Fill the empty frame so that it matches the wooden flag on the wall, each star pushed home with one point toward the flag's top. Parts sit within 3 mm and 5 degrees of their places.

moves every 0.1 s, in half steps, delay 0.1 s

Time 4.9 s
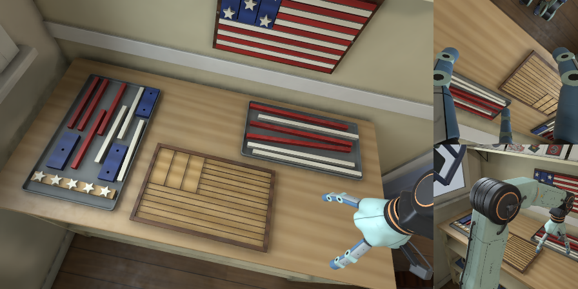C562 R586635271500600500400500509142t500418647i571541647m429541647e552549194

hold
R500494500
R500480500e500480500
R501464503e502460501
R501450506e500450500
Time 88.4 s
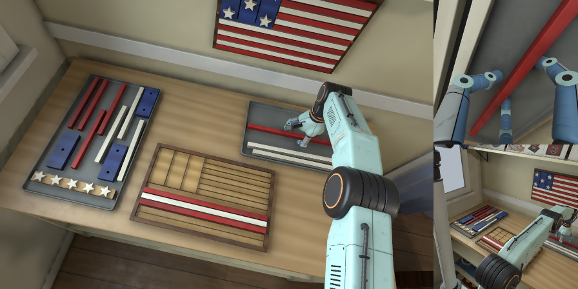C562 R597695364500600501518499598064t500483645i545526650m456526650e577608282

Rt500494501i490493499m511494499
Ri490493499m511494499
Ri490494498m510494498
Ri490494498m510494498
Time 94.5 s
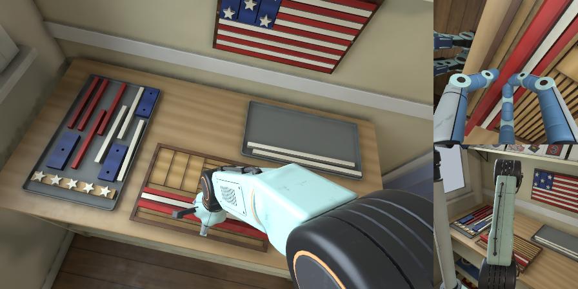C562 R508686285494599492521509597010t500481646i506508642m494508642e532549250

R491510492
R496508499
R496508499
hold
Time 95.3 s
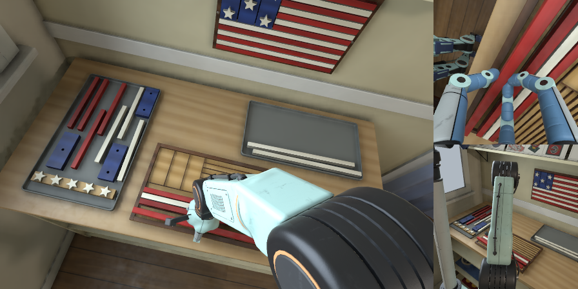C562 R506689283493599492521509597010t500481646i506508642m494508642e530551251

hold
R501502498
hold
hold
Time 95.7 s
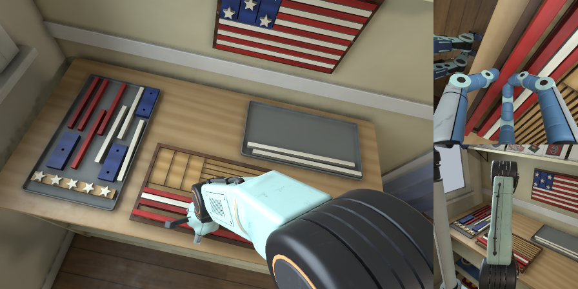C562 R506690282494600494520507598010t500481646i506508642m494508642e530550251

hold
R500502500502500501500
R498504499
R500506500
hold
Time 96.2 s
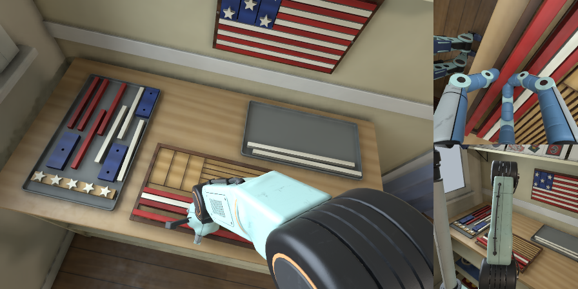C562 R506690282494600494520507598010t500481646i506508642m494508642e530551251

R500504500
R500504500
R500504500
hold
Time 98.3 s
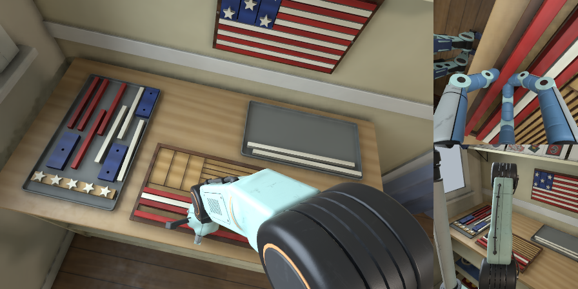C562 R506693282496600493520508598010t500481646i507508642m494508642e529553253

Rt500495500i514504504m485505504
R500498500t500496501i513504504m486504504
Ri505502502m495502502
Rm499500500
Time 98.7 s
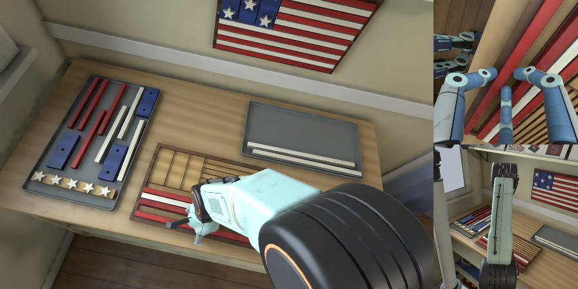C562 R507692282496600493520508598033t500476647i522512647m478513647e529552253

Rt500501500i499500499
R500498500
R500492500
R498482499
R501472503
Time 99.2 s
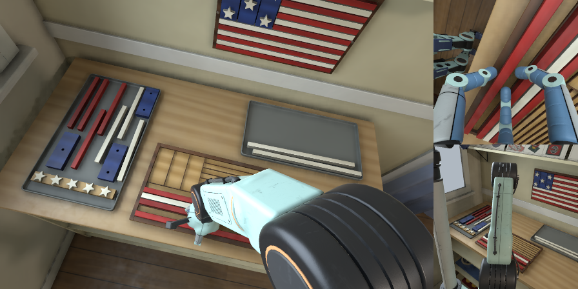C562 R506691282496600493520508598032t500476647i521512646m479512647e529551251

R515462513
R535458526
R554474538501500498500
R568494550
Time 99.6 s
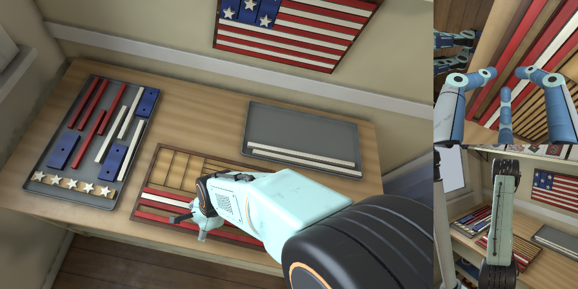C562 R512683286496600493520508598032t500476647i521512646m479512647e535547249

R571504555501500498500
R571506555
R571504552504498498500
R571502555
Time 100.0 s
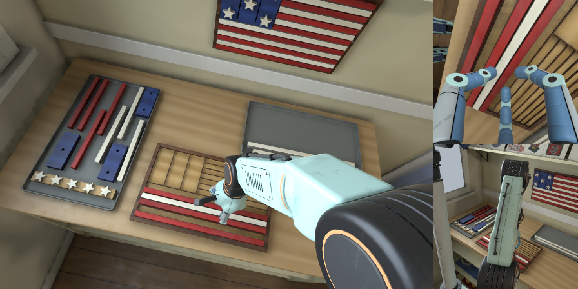C562 R527684298496600494520507598032t500476647i521512646m479512647e543550254

R569502556
R570504557502500497500
R573506556
R574506555503498499500
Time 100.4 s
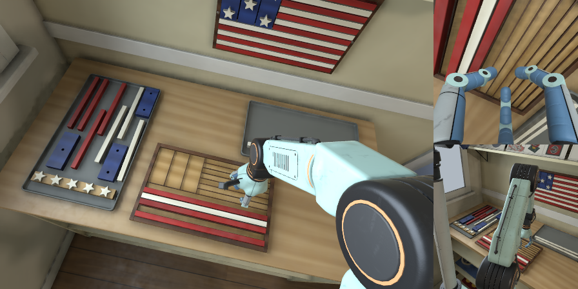C562 R543684310498600495520505598032t500476647i521512646m479512647e551554260

R574504555503498499500
R570502554
R570502554502500497500
R570502554504498498500
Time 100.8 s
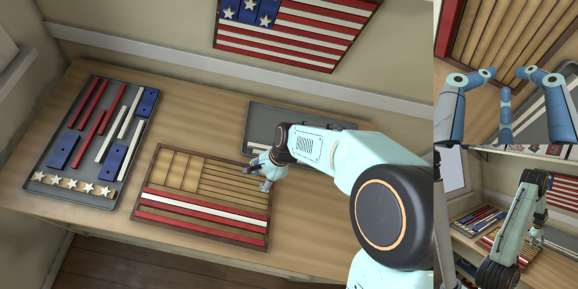C562 R559685322498600496519504598032t500476647i521512646m479512647e559560265

R571502555504498498500
R573502553
R571502552504500498500
R571504552
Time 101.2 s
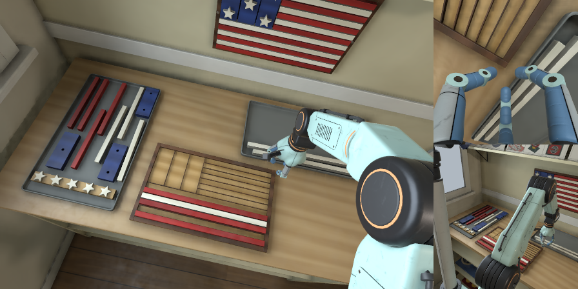C562 R573686332499600498518503598032t500476647i521512646m479512647e565566269

R573504553502498497500
R572506551
R565514546503500499500
R554522541
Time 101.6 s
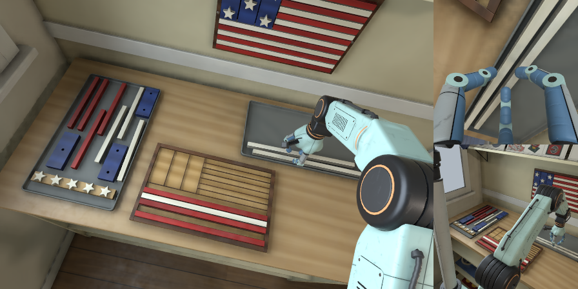C562 R591687345500600499517501599032t500476647i521512646m479512647e575579275

R534518528
R515510513
R504504505
hold
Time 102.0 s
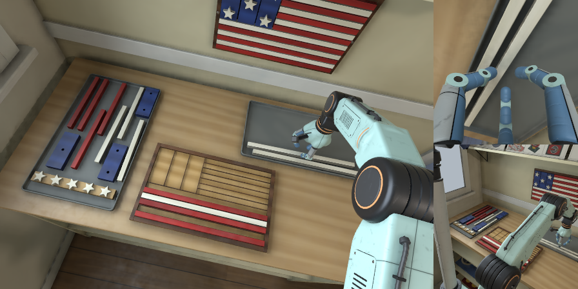C562 R597690350499600500517501598032t500476647i521512646m479512647e577585277

hold
R499506497
R501514496501498498500
R502514497
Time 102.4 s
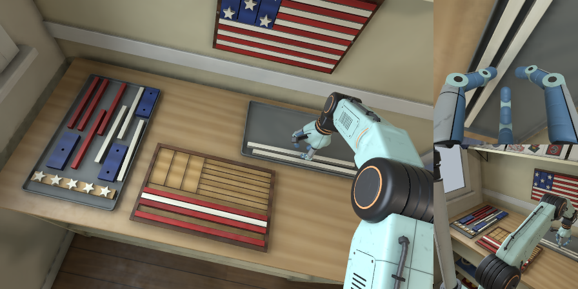C562 R597692350500600500517500599032t500476647i521512646m479512647e577586277

R502510501
R501506506
R500502507
R500502507
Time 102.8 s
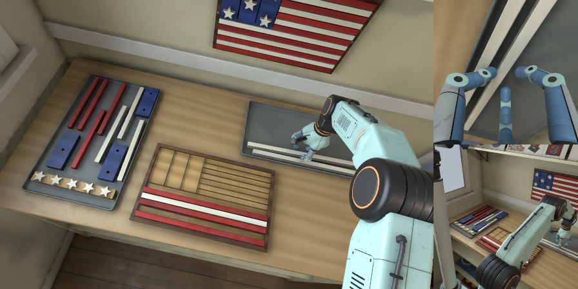C562 R598693350500600500516500599032t500476647i521512646m479512647e578587277

R501502510
R502502511
R502502511
R501504506
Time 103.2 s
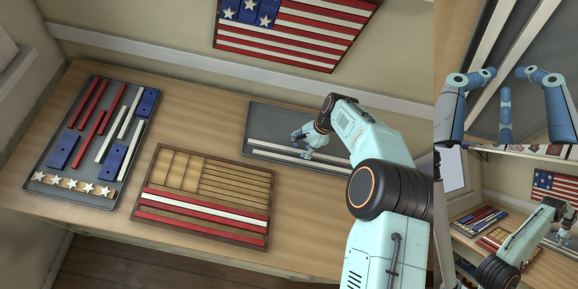C562 R598693353500600500516500599032t500476647i521512646m479512647e578590278

R500508500
R499508497
R501506496
R501504496
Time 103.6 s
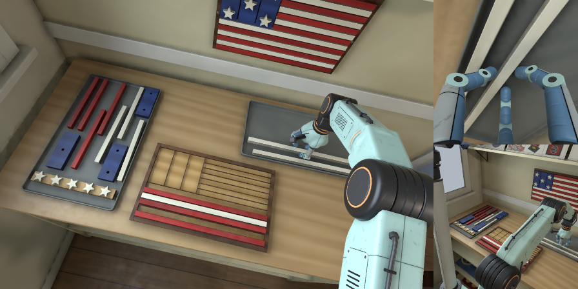C562 R598695352500600500516500599032t500476647i521512646m479512647e578591278

R499504497
hold
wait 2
Rt500505500i497498500m504498500
hold
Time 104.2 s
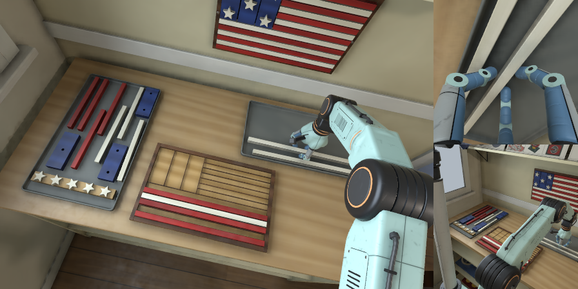C562 R598695352500600500516500599032t500476647i521512646m479512647e578590278

Rt500505500i497498500m504498500
Rt500501500i496498500m504498500
Rt500502499i500499500m501499500
Rt500507496i493495496m507495496
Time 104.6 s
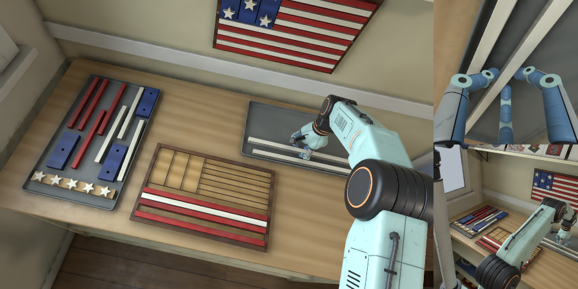C562 R598695352500600500517500599024t500480647i518511647m483510647e578590278

Rt500514494i486491492m514491492
Rt500517492i482489489m518489489
Ri487490492m514489491
R500496500i490490493m511490492
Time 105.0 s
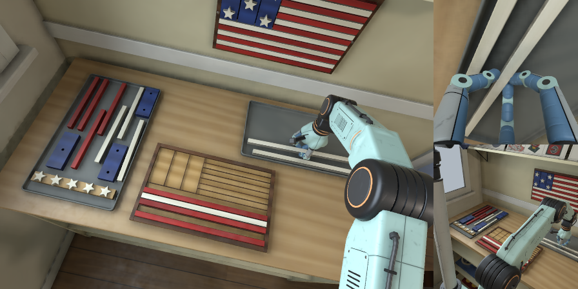C562 R598695352500600500516500599011t500482646i507509642m494509642e578590278

R500490500i493491495m508490494
R500484500t500515493i494492496m507491495
R500482500
R497480498t500514493i495492496m505491495
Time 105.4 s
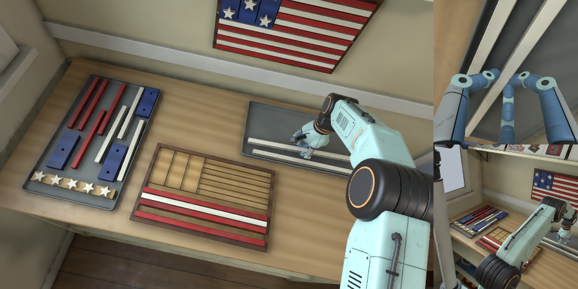C562 R598693352500600500516499599011t500482646i507509642m494509643e578589278

R493474496t500513494i496492497m504491496
R494476494i497493498m503492497
R496488495t500512495i498493498
Rm502493497
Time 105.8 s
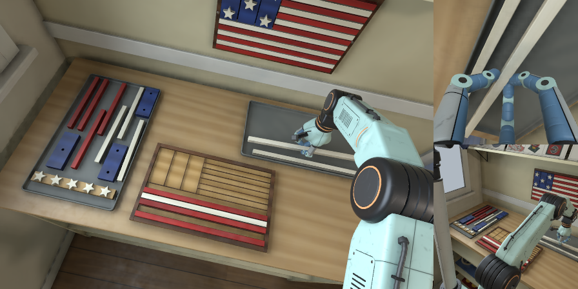C562 R597688351501600501516499599011t500482646i507509642m494509643e577585277

Rt500511495i499494498m501493498
Rt500510496i500495499m500494499
R493492496t500509496i502496499m498495499
R481478485t500508496i502497500m499496499
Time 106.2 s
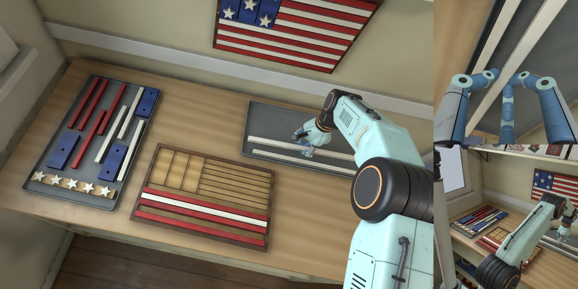C562 R596688351500600500517500599011t500482647i508509642m493509643e576584276

R465470474t500508497m498496500
R450472464t500509496i501496500m500495499
R438480456t500510496i498495499m502494498
R431492452496502502500
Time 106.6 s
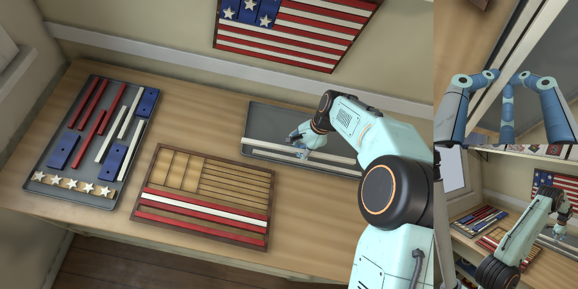C562 R586682343501600501516499599012t500482647i508509643m493509643e571572272

R430498450i499495499
R430500450498502503500t500509496i500496499m500495499
R428498449497502505500t500508497i501496500m499496500
R429498448t500507497i502497500m498496500
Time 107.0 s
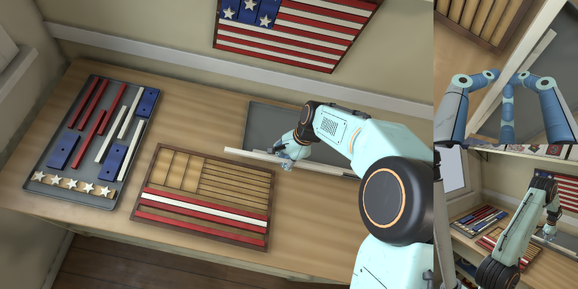C562 R570682332498600499518501598012t500482647i508509643m493509643e564563267

R429498448496500502500i503497500m498497500
R428498449495502504500t500506497m497497500
R430498450i503498500
R430500450498502503500t500507497i502497500m498496500
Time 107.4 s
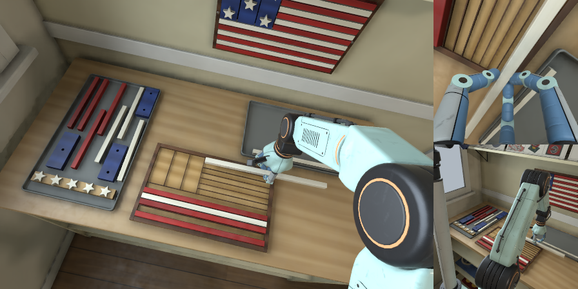C562 R554682321497600497519504598014t500481647i509509643m492509643e556557262

R430498450497500505500t500509496i499495499m502494498
R430496450495500504500t500512495i495493497m506493496
R430498450496502502500
R428500449498502503500t500513495i495494497
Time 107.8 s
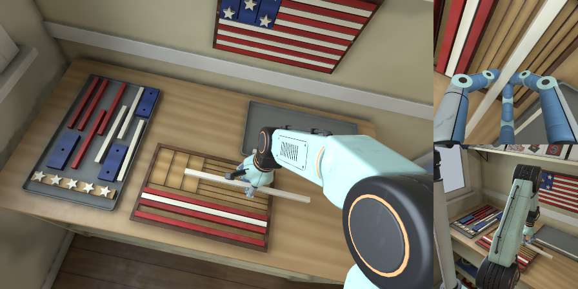C562 R538681310495600495520506598012t500482647i509509643m493509643e549552258

R429502448497502505500t500512495i496494497m504493497
R429502448t500511495i498495498m502494498
R426502448496500502500t500509496i500495499m500494499
R426502448495500504500t500508497i501496500m499495500
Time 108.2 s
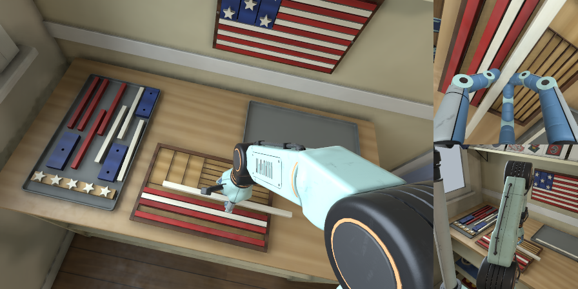C562 R524682300493600494521508598012t500482647i508509643m493509643e543550254

R435504457t500507497i502497500m498496500
R453506469t500506497i503497500
R466510475t500505498i504498501m497497501
R468512476m496498501
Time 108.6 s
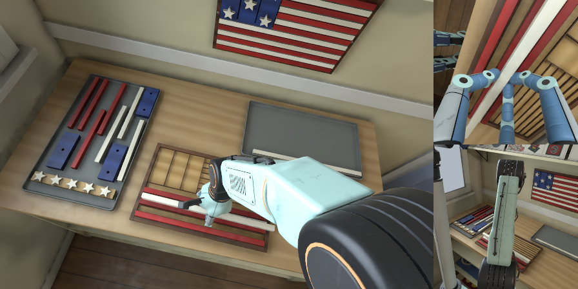C562 R511683290492599492521510597014t500481647i510510644m492509644e535549251

R475510481t500506497i501497500m498497500
R485508490m500496499
R493508496
R498508496t500508497i498496498m502495498
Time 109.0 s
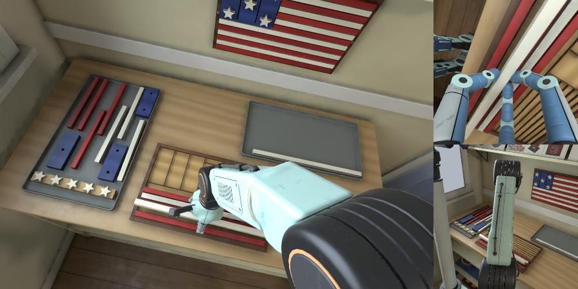C562 R507685288492599492521510597015t500481647i511510644m490509644e533549251

Rt500509496i495495497m504494497
Rt500510496m505494497
R500500500
hold
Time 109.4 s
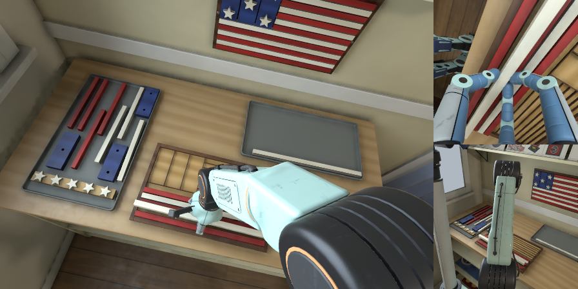C562 R507686287492599492521510597013t500482647i509509643m492509644e532550251

Ri498495499m502494498
R500500500502502501500t500509496i500496499m501495498
R499502497t500508497m500496499
R499506497501500503500t500507497i501497500m499496500
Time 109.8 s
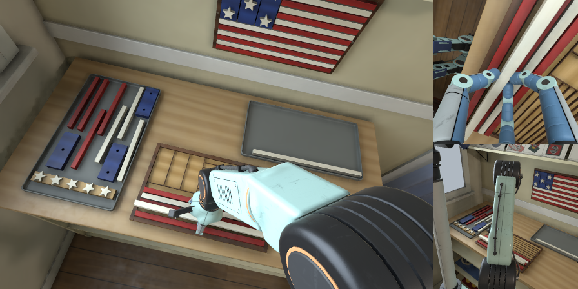C562 R507686287491599493521509597013t500482647i509509643m492509643e533550251

R499510497
R501510498501500503500
R501508498i501497500
R501508498i502497500m499496500
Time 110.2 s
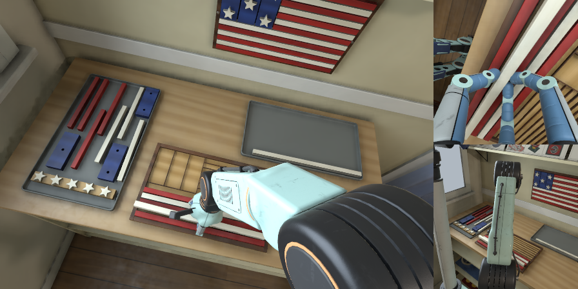C562 R507688287489599493521509597014t500482647i510510644m491509644e533551252

R500506500t500506498m498497500
Ri503498500
Rt500505498m497497500
Ri502498501
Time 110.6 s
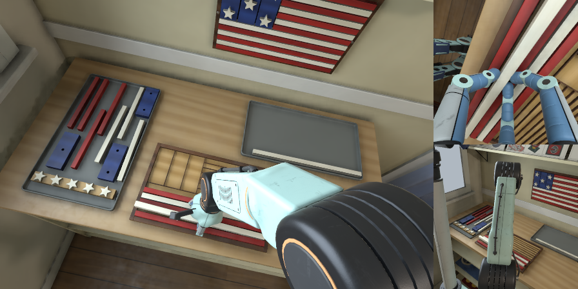C562 R507689287489599493521509597015t500482647i511510644m491510644e532551253

hold
R500500500t500506497i499497499m500496499
R500502500502500501500m501496499
Rm501497499
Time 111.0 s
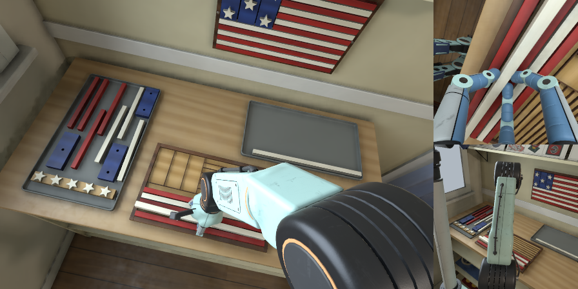C562 R507689287489599493521509597016t500482647i512510645m490510644e532551253

R501500498503498499500t500507497i498496498m503496498
R500500500504498501500t500509496i495495497m505495497
Rt500510496m506494497
R500500500i495495497
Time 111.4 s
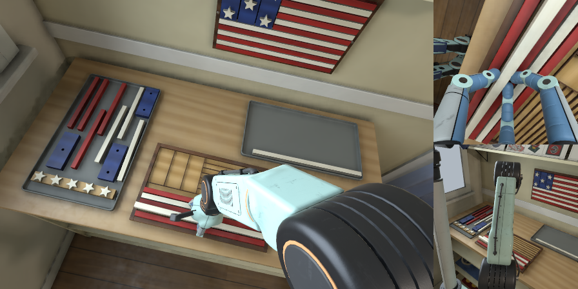C562 R507690287488599495520507598014t500482647i510510643m491509644e532551253

Rt500510496i497494498m503494498
Rt500509496i499495499m501494498
Rt500508497i500496500m500495499
Rt500507497i502497500m498496500
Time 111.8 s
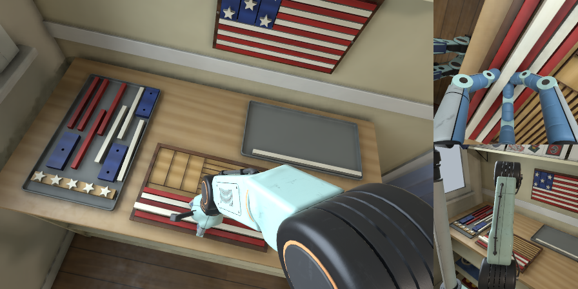C562 R507690287488599495520507598013t500482647i510509644m492509644e532551253

Rt500506497i502497500m497496500
R500500500498500499500t500506498i503497501m496496501
R500502500497500501500t500505498i503498501m497497501
Rt500506498i501497500m499497500
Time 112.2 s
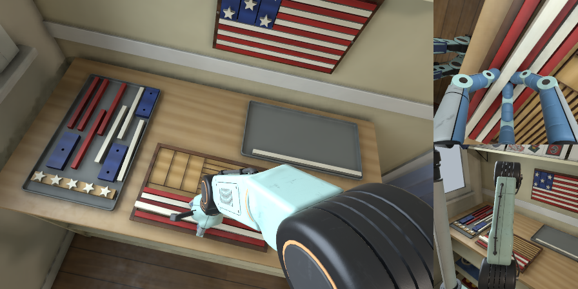C562 R507690287488599494520508598015t500481647i511510645m490509645e532551253

R500504500i501498500
Rt500505498i502498500m499498500
Rt500504498i503499500m498499500
Rm497499501
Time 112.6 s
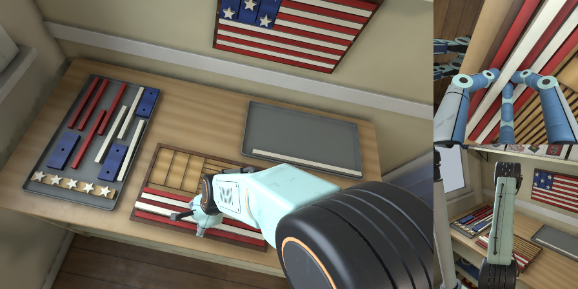C562 R507690287488599494520508598016t500481647i512510645m490510645e532552253

hold
Rt500506498i497497499m501497500
R501500498t500511495i490493495m507494496
R501498498t500518491i483489489m515490490
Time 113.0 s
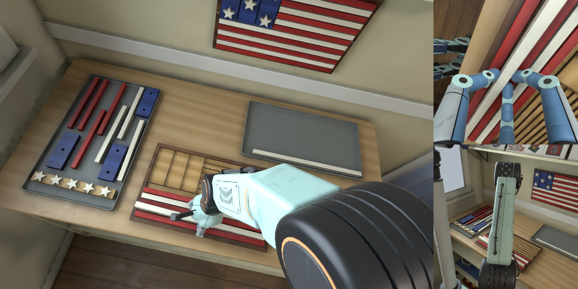C562 R507690286488599494520508598016t500482647i513510645m490510645e532552253

Rt500520489i482487487m518487487
R500498500501500503500t500521489i488487490m513486489
R500498500i489487491m512486490
Ri488487491
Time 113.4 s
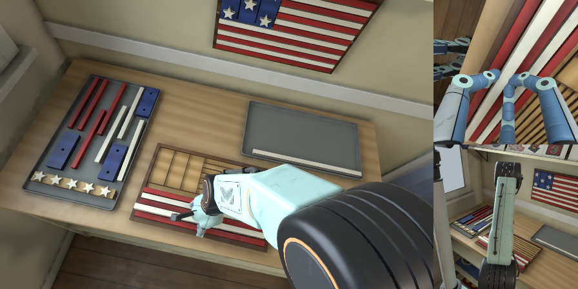C562 R507690286487599494520508598010t500483646i506509642m495509643e533551253

hold
hold
Rt500520490m511486491
R501500503498502499500
Ri489488491m510486491
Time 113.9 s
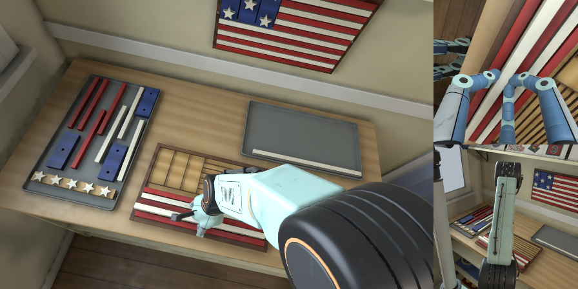C562 R507690286487599494520508598010t500483646i506509642m494509643e533551253

Rt500519491i490489492m511488491
Rt500518491i491489493
Rm510488492
Rt500517492i492490494m509489493
